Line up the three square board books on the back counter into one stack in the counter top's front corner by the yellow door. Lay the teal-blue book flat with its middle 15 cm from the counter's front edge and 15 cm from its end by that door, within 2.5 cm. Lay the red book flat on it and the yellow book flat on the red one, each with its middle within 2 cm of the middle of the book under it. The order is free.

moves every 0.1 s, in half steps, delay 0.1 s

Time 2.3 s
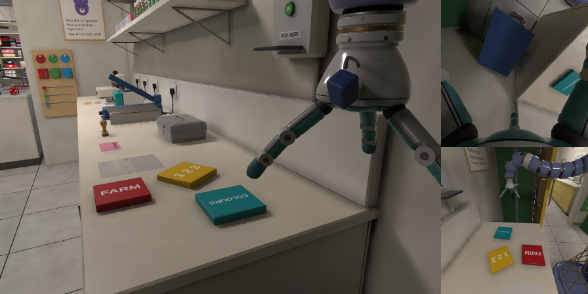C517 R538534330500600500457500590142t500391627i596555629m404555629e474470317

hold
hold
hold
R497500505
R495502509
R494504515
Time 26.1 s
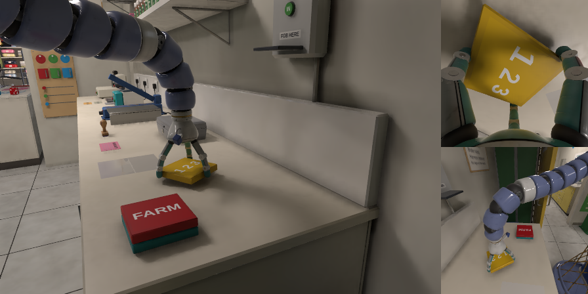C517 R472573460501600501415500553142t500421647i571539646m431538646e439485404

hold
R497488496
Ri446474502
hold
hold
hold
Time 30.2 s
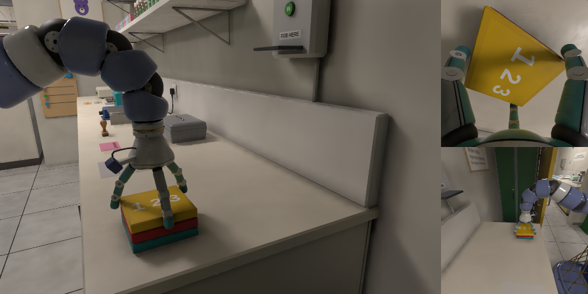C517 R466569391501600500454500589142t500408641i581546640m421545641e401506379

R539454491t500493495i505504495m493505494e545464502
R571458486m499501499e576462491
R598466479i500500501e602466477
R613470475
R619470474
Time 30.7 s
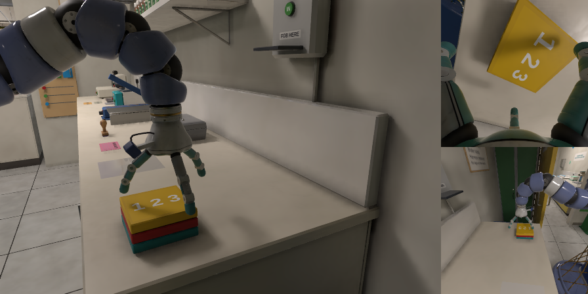C517 R480562388501600499454501589142t500401635i586550635m414549635e415500377

R617468474
R611466475
R598466477e606464445
R580470482
R557474488
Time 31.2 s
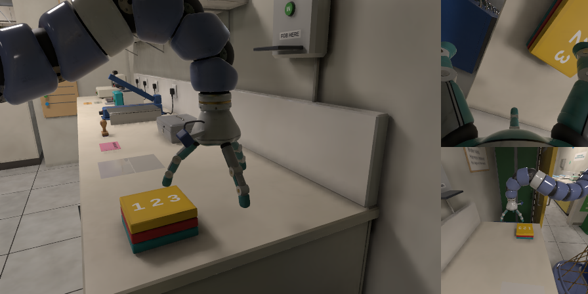C517 R502556383501600499454501589142t500401636i586550636m414549635e438494367

R529484493
hold
R500496500
hold
hold
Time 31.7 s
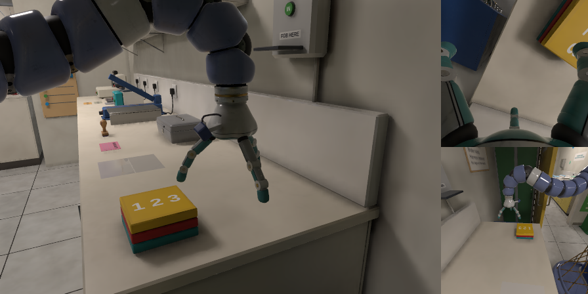C517 R506554382501600500454501589142t500401636i586550636m414549635e442492364

hold
R498498500
hold
hold
hold
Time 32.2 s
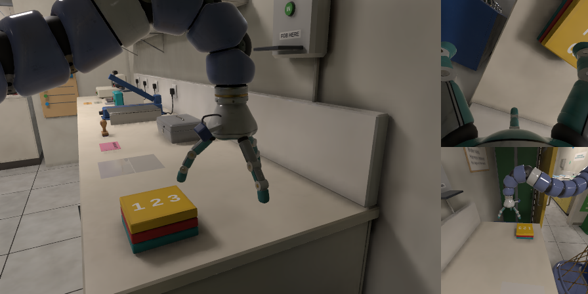C517 R506554382501600500454501589142t500401636i586550636m414549635e442492364

hold
hold
hold
hold
hold
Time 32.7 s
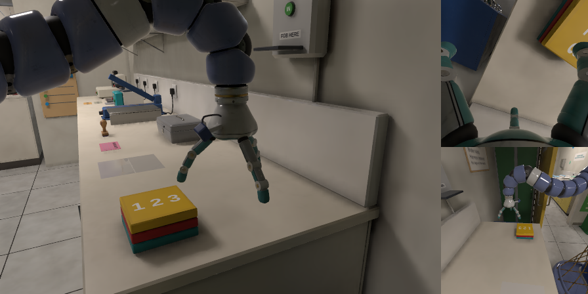C517 R506554382501600500454501589142t500401636i586550636m414549635e442492364

done
